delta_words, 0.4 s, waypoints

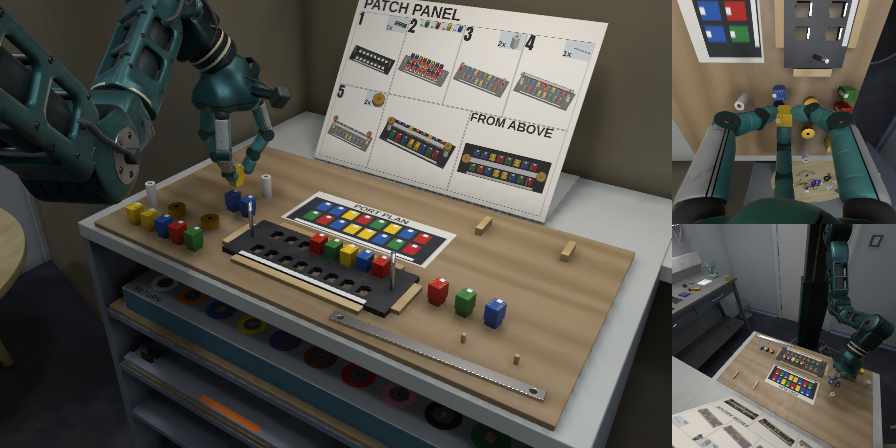R -146 375 797, 0 100 -1, -90 0 -44, 15, tips 0 -17 152, 16 9 151, -11 6 150. Base. Camera 464, 0 51 86, 100 0 0

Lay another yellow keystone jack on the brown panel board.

R left 37 down 40 away 34 tipaway 0 close 15t500513494i487489492m508494496 B500500500
